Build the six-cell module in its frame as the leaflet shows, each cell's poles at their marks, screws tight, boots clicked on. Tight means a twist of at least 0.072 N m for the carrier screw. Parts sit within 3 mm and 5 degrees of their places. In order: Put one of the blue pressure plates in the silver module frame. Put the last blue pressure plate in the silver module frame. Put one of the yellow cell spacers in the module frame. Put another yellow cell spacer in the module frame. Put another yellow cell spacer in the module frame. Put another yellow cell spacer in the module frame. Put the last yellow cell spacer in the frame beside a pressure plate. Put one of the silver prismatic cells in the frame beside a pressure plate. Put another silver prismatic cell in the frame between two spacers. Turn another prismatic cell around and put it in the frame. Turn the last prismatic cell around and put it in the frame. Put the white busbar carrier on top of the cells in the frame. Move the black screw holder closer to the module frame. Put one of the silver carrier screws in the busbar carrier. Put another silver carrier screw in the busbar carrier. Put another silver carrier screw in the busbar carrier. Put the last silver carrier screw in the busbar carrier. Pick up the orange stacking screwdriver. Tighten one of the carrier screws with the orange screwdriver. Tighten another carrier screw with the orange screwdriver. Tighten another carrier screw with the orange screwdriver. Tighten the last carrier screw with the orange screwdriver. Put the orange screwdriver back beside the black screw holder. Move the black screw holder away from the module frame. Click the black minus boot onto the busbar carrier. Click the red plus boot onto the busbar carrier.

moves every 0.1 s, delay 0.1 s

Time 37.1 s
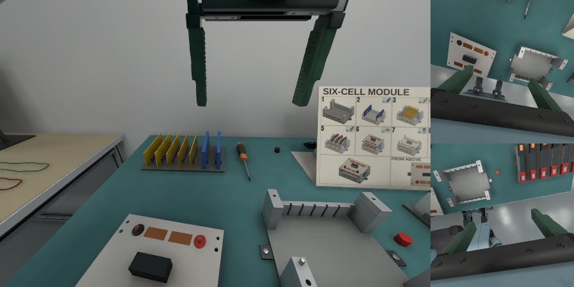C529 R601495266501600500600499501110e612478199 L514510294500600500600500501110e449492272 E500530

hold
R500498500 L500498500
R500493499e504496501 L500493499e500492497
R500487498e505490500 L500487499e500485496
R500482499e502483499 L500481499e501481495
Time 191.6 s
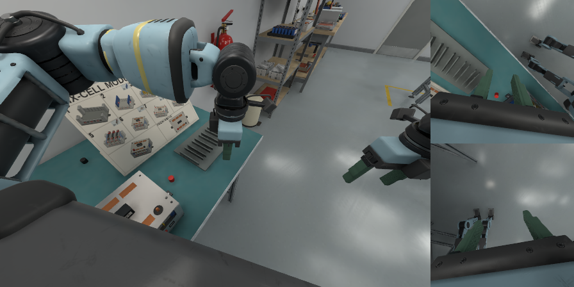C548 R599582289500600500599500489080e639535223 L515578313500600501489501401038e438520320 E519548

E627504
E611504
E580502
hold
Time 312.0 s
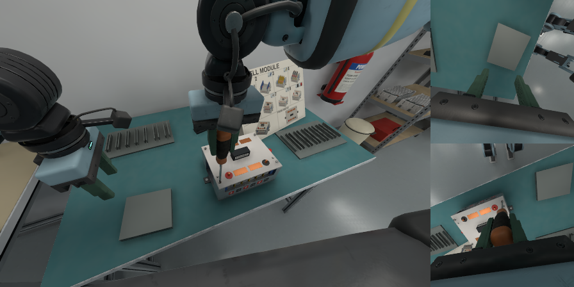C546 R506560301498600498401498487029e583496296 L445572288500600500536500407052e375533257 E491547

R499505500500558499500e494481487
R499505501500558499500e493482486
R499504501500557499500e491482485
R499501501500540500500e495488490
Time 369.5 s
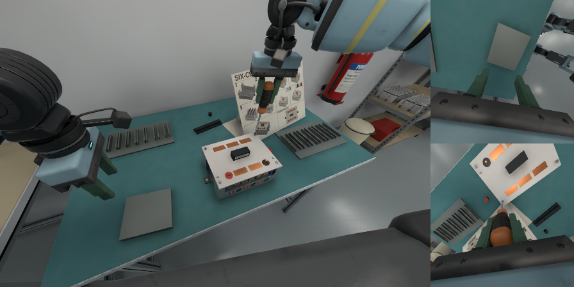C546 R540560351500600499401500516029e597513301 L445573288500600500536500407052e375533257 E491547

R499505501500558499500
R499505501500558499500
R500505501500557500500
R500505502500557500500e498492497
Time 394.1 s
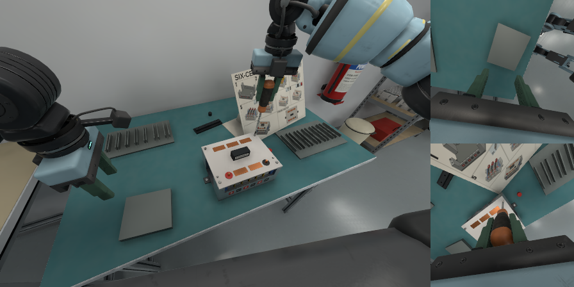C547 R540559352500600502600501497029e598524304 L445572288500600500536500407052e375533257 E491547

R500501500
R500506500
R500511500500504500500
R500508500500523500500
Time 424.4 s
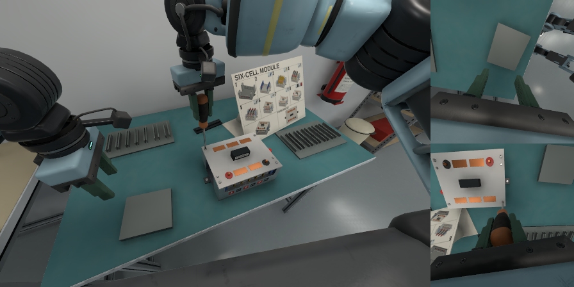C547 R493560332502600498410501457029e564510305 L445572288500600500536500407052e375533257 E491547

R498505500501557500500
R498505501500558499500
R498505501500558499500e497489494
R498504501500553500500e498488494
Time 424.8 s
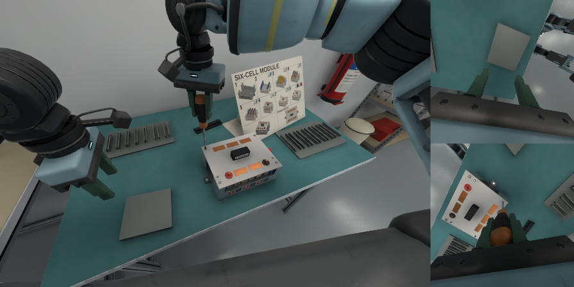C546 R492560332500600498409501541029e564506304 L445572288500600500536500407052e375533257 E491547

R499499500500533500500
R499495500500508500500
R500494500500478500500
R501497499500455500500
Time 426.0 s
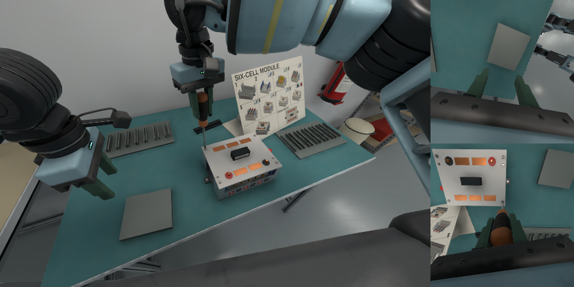C547 R493559333502600498425500434029e564511306 L445573288500600500536500407052e375533257 E491547

R501500501500443500500e500505502
R500500502499443501500
R500499502499444501500
R500500502500443500500
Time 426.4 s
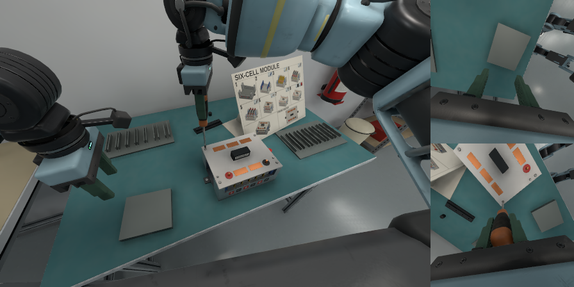C547 R494559333502600500502500400029e564514307 L445572288500600500536500407052e375533257 E491547

R499501501499443500500
R498500501499443500500e500505501
R499500501499443501500
R499500500500444501500
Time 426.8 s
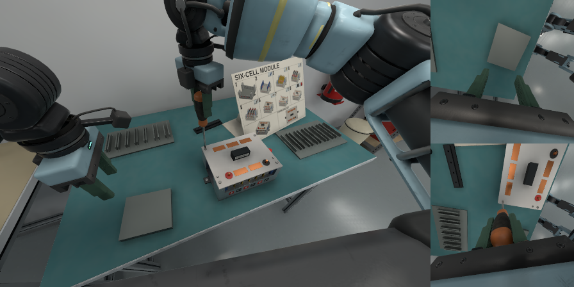C547 R493558334501600501584500445029e564518308 L445572288500600500536500407052e376533257 E491547

R499500500500443501500
R498500500499443500500
R498500500499444500500e498503501
R498500499500447500500
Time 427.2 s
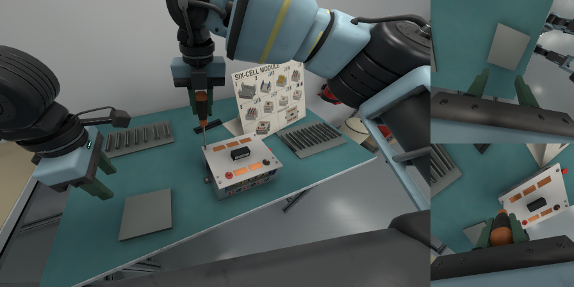C547 R493558334499600501598500518029e564520309 L445572288500600500536500407052e375533257 E491547

R499500499500467500500
R500502499500489500500
R500499500500498500500
hold
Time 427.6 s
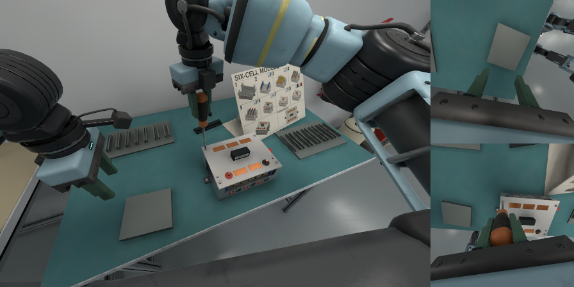C547 R492559334499600501577500563029e564522309 L445573288500600500536500407052e375533257 E491547

hold
R500505500
R500510500500504500500
R501508501500524500500
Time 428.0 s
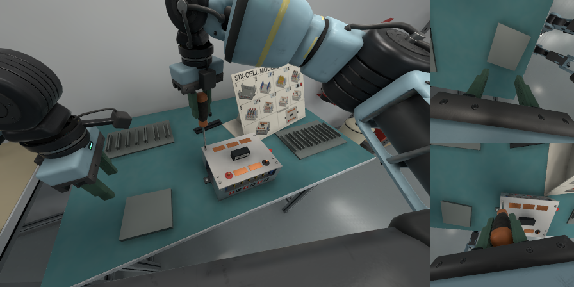C547 R492561334499600501578500563029e564523310 L445573288500600500536500407052e375533257 E491547

R501505501500545500500
R501505501500555500500
R501505501500558500500
R501505500500557500500e501494498
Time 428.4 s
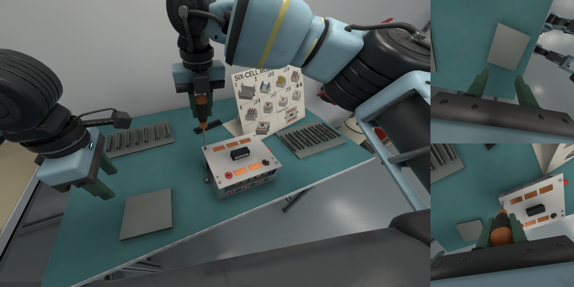C547 R492561334500600502599500512029e564522309 L445573288500600500536500407052e375533257 E491547

R501505500500557500500
R501505499500558500500
R501505499500558500500
R500505499500557499500
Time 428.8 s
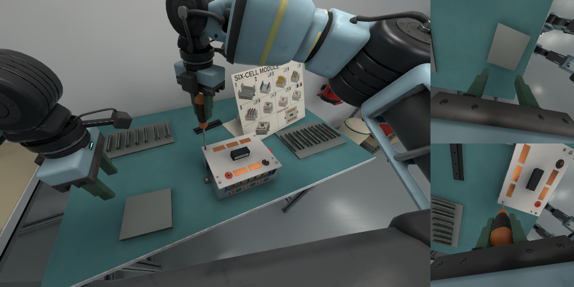C546 R493561334501600501573500432029e564519309 L445573288500600500536500407052e375534257 E491547

R500505499500557499500
R500505498501557500500e501493498
R500505498501558500500e502492497
R499505499500558500500e500494498
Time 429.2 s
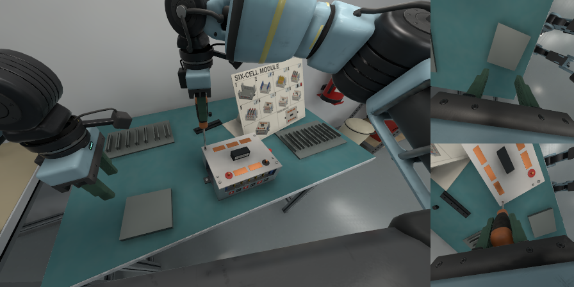C547 R494561333502600500496500400029e564516308 L445573288500600500536500407052e375533257 E491547

R498505499500558499500e499493497
R498505499500557499500
R498505499500557500500
R498505500501558500500
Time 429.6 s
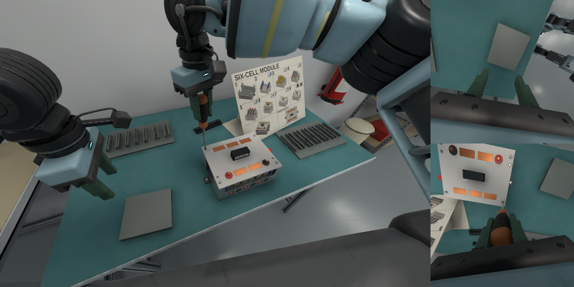C547 R493561332502600498422500438029e564512306 L445572288500600500536500407052e375533257 E491547

R498505500500557500500
R498505501500557500500
R498505501500558499500
R497505501500558499500e497490495
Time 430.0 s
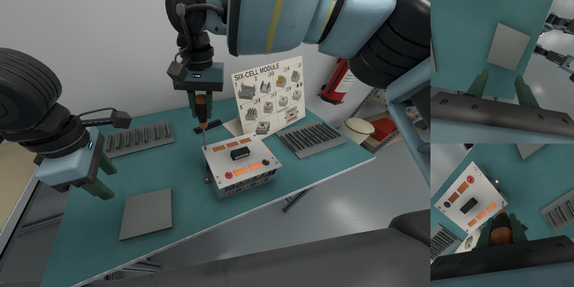C547 R493561332500600497402501519029e564509305 L445572288500600500536500407052e375533257 E491547

R498504501501553500500e498487494
R499499500501533500500e499491496
R499495500500508500500
R500494500499478500500
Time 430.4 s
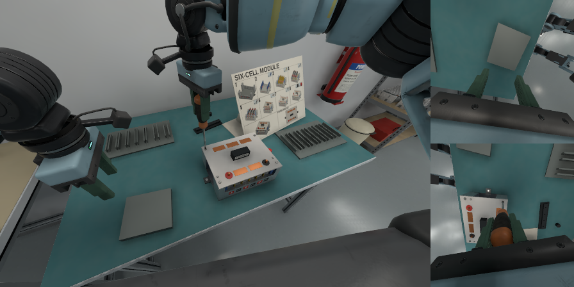C547 R492561333499600498439501579029e563504303 L445572288500600500536500407052e375533257 E491547

R501497499499455501500
R502500499500446501500
R502500500500444500500
R501500500500443500500
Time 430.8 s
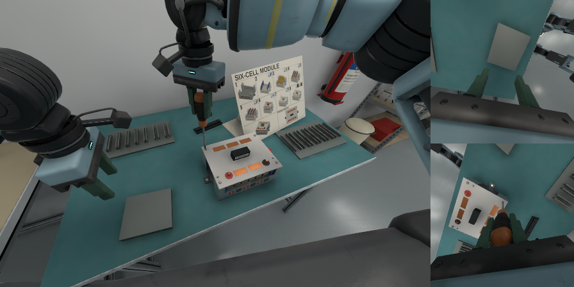C547 R492559332500600497406501535029e564507304 L445573288500600500536500407052e375533257 E491547

R501500500499443501500e500507503
R502500501499444501500
R502500501500444501500
R501500501500444500500
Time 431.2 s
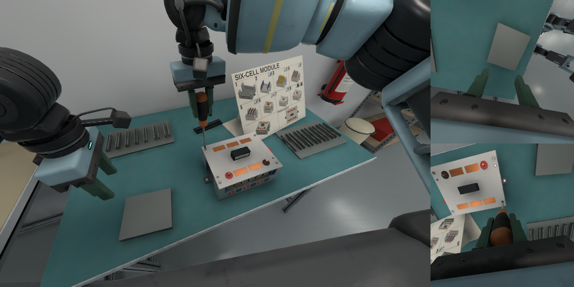C547 R493559332501600498413500451029e564511305 L445572288500600500536500407052e376533257 E491547

R501500502500443500500
R500500502499443501500
R500500502499443501500e500505502
R500500502500443500500
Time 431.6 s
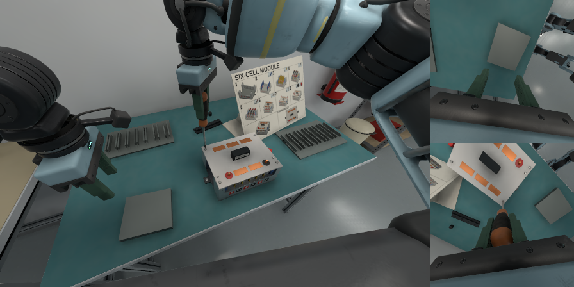C547 R493559333502600499480500402029e564515307 L445572288500600500536500407052e376533257 E491547

R500500501500443500500
R499501501499444500500
R499500501499443501500
R499500501499443501500
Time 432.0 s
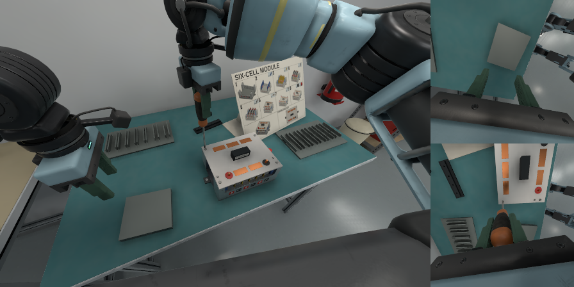C547 R493559334502600501561500421029e564517308 L445572288500600500536500407052e375533257 E491547

R499500501500444500500e500503501
R498500500500443500500
R498500499499443500500
R498501499499443500500
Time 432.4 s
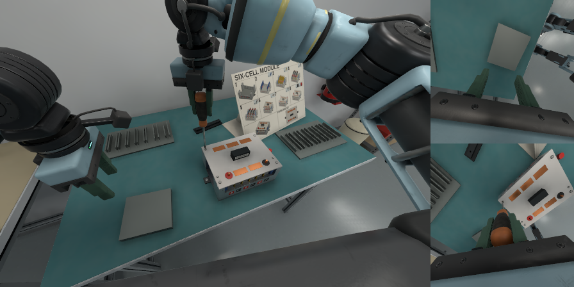C547 R493559334500600502600500496029e564520309 L445572288500600500536500407052e375533257 E491547

R498500500499447501500
R499500499500467501500
R500499500500489500500
hold
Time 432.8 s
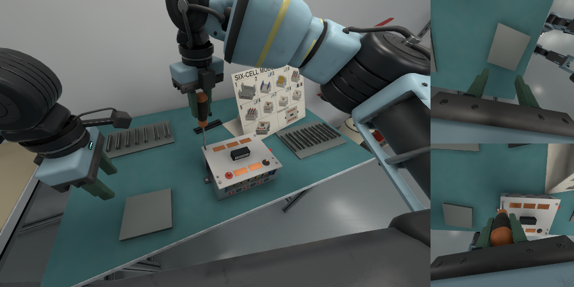C547 R492559334498600501578501562029e564523309 L445573288500600500536500407052e375533257 E491547

R500500500500500500500
hold
R500501500
R500506500
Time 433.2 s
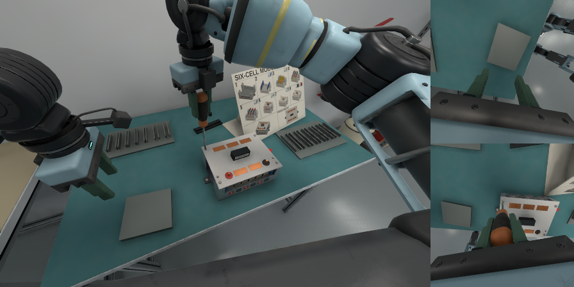C547 R492559334499600501577501564029e564523310 L445573288500600500536500407052e375533257 E491547

R500511501500504500500
R501509501500523500500
R501507501500544499500e502497499
R501507501500554499500e501495499
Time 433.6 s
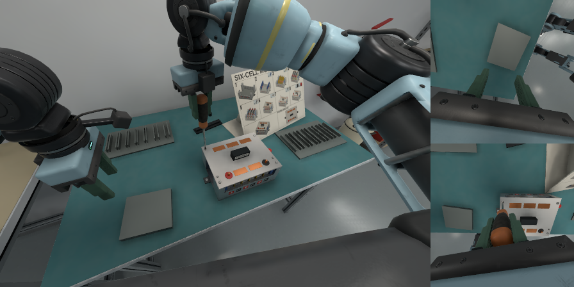C546 R492561334499600502586500551029e564524310 L445573288500600500536500407052e375533257 E491547

R501507501500555499500e501498500
R502507500500556499500e501499500
R502507500500556500500e502498500
R501507500500556500500e501496499 Le500499500
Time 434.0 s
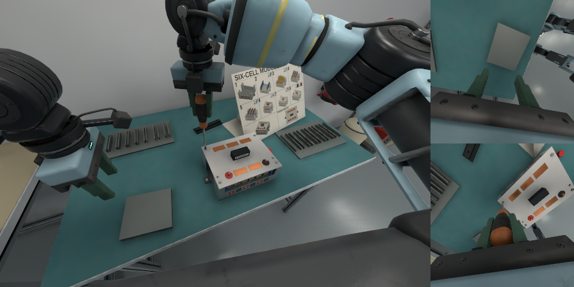C547 R493561334501600502596500472029e564521309 L445573288500600500536500407052e375533257 E491547

R501507499500556499500
R500507498500555499500
R500507499500556499500
R500507499500556500500
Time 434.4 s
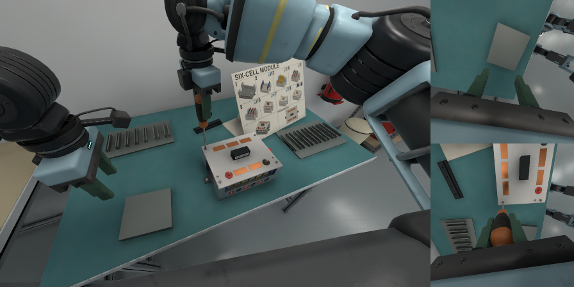C547 R494560334502600501543499410029e564517308 L445572288500600500536500407052e375533257 E491547

R500507499500556500500
R499507499500556500500
R499507499500556499500e501494498
R498507499500556499500e501492497
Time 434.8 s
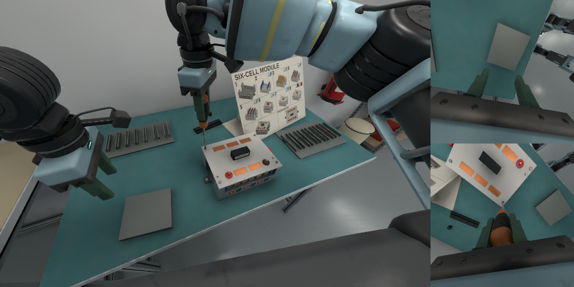C546 R494560333502600498461499408029e564516308 L445572288500600500536500407052e375533257 E491547

R498507499500555499500
R498507499500547499500
R499507500500537500500
R499507500500527500500
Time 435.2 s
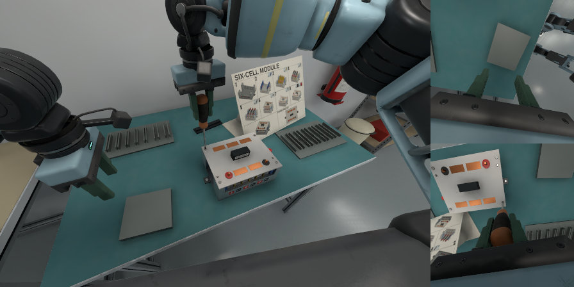C546 R493561332501600497407500462029e564512306 L445572288500600500536500407052e375533257 E491547

R499507501500520500500
R499507501500514500500
R499507501500510500500
hold
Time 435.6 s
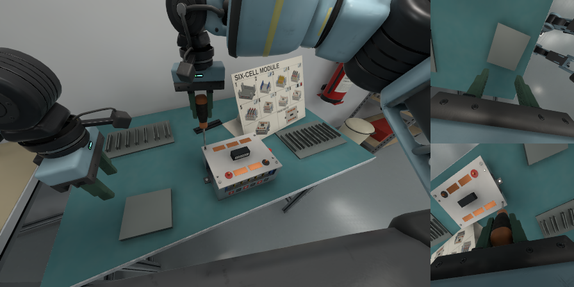C546 R493561332500600497400500494029e564511306 L445572288500600500536500407052e375533257 E491547

hold
R500496501 L504498502501500498503
R500487500500500500500 L509495505502500495500
R500479500 L517490507503500490500
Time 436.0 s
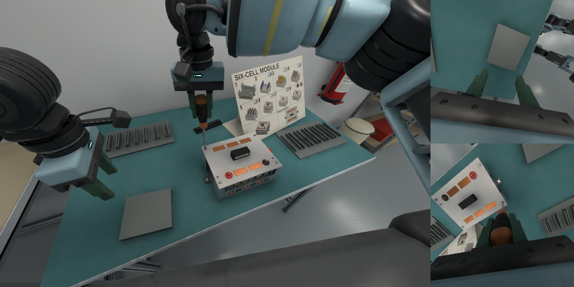C547 R493560332501600497400500496029e564511306 L445572288501600501536500407055e375533257 E491547

R500477499500499501500 L525485508505500486500
R500484497499493502500 L529483510506500484500
R500486497499486503500 L531482513507499482500
R500492495499476506500 L532481513507499481500
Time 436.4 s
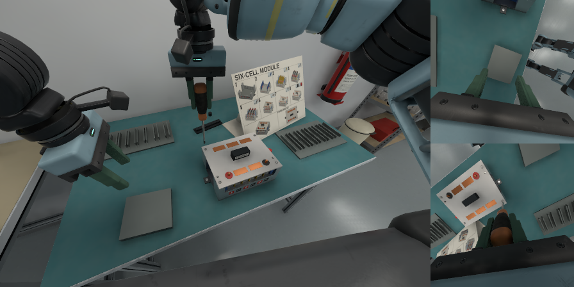C546 R493552332499600496400499492029e564508304 L455566292520598508536500407055e376533258 E491547

R500500492499466509500 L532480512507500482500
R501504490501458512500e522513505 L532479512507500482500
R501505489502453514500e523515505 L532479513507500482500
R501505488504451515500 L530480512507500482500
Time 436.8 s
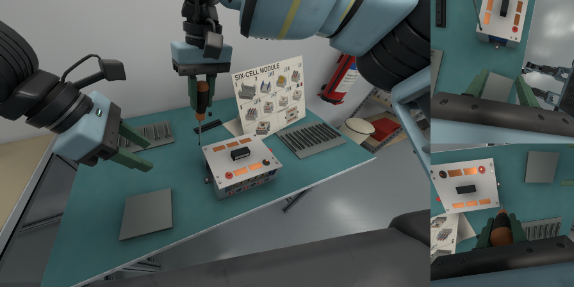C547 R493551329489599494417487446029e570511306 L469557297545587518536500407055e377535259 E491547

R501505488506451515500 L526483510506500484500
R501504488509452516500 L519487507504500489500
R501504488510452517500 L511492505503500493500
R501504488512453517500 L505497502
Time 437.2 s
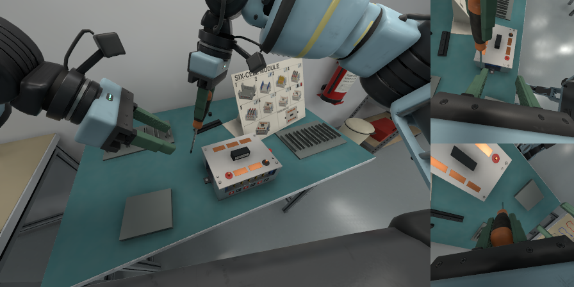C547 R493553323472595489480483404029e580521308 L481550302564573525536500407055e379538262 E491547

R500505488514453518500
R500504488516454518500e517523500 L500500500
R501504488518455519500e516522499
R501504488520457519500
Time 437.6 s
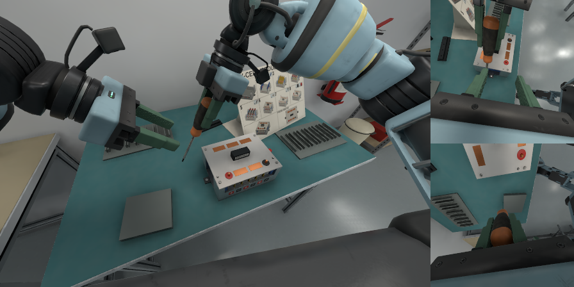C547 R494554318457589484550508414029e587531309 L482548302566571526536500407055e379539262 E491547

R501503488522457520500
R501504488524458521500
R501504489525460521500
R501503490523466518500
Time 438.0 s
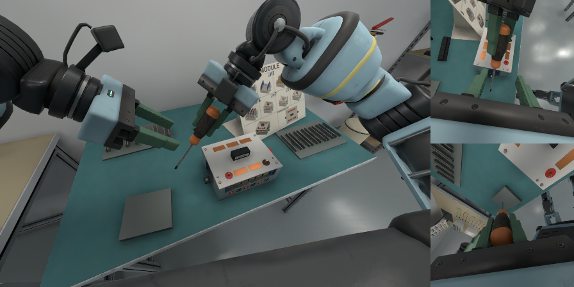C547 R494556312443580480581550470029e594543308 L482548302566571526536500407055e379539262 E491547

R501502492520473515500e509517495
R500502494514481511500e507511496
R500501496508489507500
R500500498504495503500
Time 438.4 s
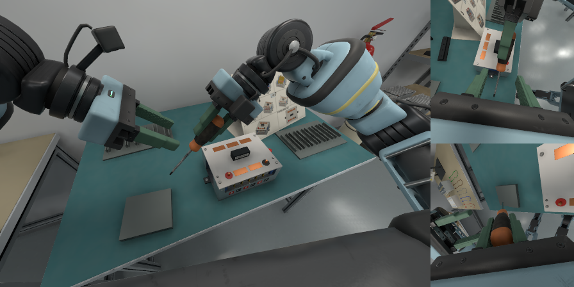C547 R494557309434572477569570520029e598551306 L482548303566571526536500407055e379539262 E491547

hold
R500500500
hold
L501501500
L503504501500500499500
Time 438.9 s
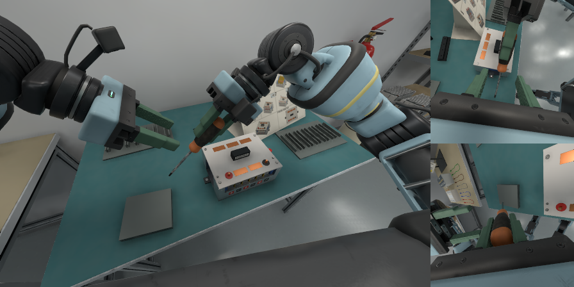C547 R495557308433571477566571526029e598552305 L482548302566571526536500407055e379539262 E491547

L506508502
L511514504
L517519505500499499500e508504509
L519522506e509505510
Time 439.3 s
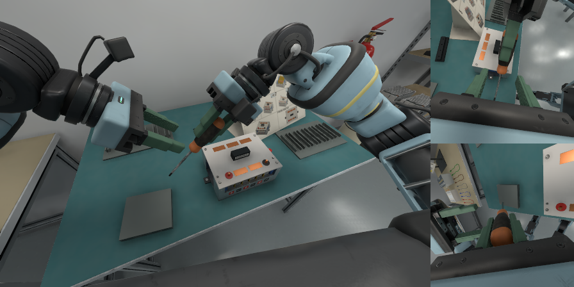C547 R495557308434571477566570526029e598552305 L486553304566570526536500407055e381541265 E491547

L518521505e510509511
L513516504501500499500
L508510503501500499460
L503504501500499500460
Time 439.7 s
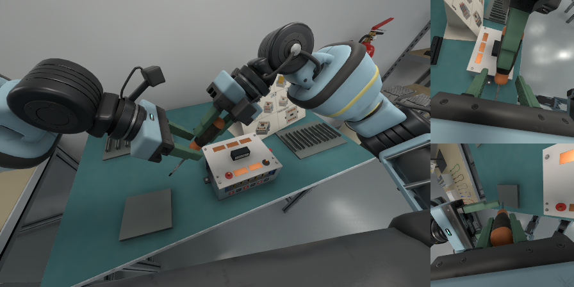C547 R495557308433571476566571526029e598552305 L492561306567570526537500407055e384544268 E491547

L501501500500499500460
L500500500500500500467
hold
hold
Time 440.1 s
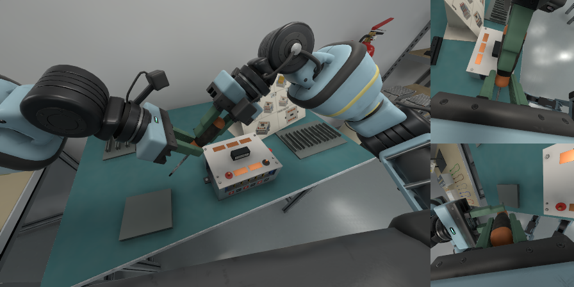C547 R495557308434571476566571526029e598552305 L493562306567569527538500407026e385544269 E491547

R500500500500500500523
hold
hold
hold
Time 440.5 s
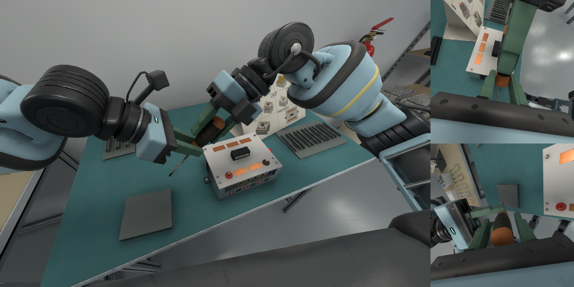C547 R495557308434571476566571526052e598552305 L493562306567569527537500407026e385545269 E491547

R501500500
R505496501
R510490503
R519483506
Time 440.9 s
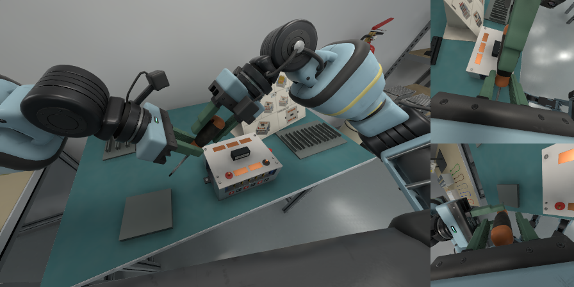C547 R496556309433571476566571526052e599552305 L493562306567569527537500407026e385545269 E491547

R529480508501499498500
R537488508503499493500
R543501507504500488500 L500499500
R548512506505500484500 L500494500
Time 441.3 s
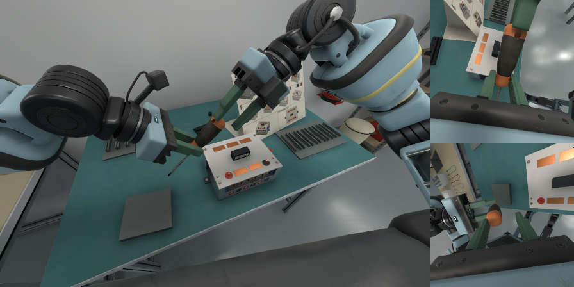C547 R512550313441578479573563528052e607547302 L493562306567570527537500407026e385544269 E491547

R551520505506500481500e523488486 L500488500
R553522505507500480500 L500486500
R554521505507500480500 L500486500
R554522505507500480500 L500491500
